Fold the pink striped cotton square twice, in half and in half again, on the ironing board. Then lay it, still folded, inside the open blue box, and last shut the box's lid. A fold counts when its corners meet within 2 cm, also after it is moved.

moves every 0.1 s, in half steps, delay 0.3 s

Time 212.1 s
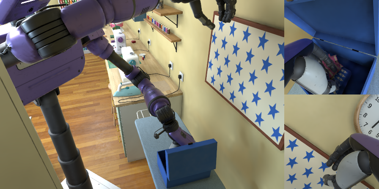C533 R583557490551585512583447520031t526554718i537610719m507610719r478611713l452614691e423534398 L539751441482598496408485537008t527446717i537391719m509432688r478389713l451386691e482672577

L502500504498524500500
L502500504498524500500
L502500502498520500500
L502500502498516500500
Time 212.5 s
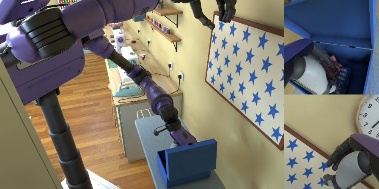C533 R583557490551585512583447520031t526554718i537610719m507610719r478611713l452614691e423534398 L540751442481598500417484553008t527446717i537391719m509432688r478389713l451386691e485669579

L500500502498510500500
L500500502500506500500
L498500502500504500500
hold
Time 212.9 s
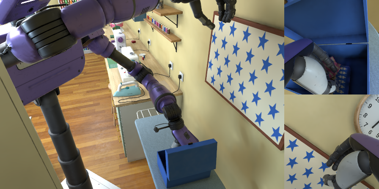C533 R584557490551585512583447520031t526554718i537610719m507610719r478611713l452614691e423534398 L541751442482598502426484565008t527446717i537392719m509432688r478389713l451386691e488666581

L498500500
hold
L498498500
L496484502
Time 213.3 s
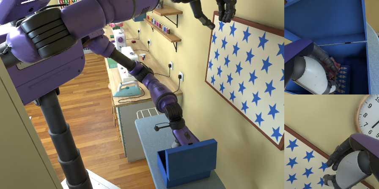C533 R583557490551585512583447520031t526554718i537610719m507610719r478611713l452614691e423534398 L541751442481598503427485567008t527446717i537392719m509432688r478389713l451386691e488666581

L498464504e517486483
L504444506500496498500e521482486
L511436507498492494500
L523438506495486488500
L535444507495480484500
